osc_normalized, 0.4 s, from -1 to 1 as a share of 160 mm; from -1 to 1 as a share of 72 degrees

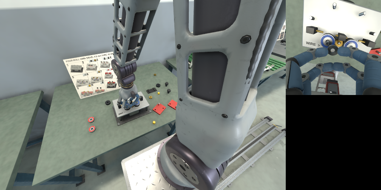R 608 86 139, 1 -1 -100, 26 -97 1, 17, tips 18 -17 130, 18 16 131, -18 5 130, -18 -7 130. Base. Head -24 48. Camera 268 158 593, 61 -27 -74, -41 -91 0

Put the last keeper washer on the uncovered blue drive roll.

[0.007, 0.042, -0.079, 0.000, 0.000, 0.000, 0.96, 0.000, 0.000, 0.000, 0.000, 0.000, 0.000, 0.000, 0.000, 0.000, 0.000, 0.000, 0.000, 0.000, 0.000, 0.000, 0.000, 0.000]
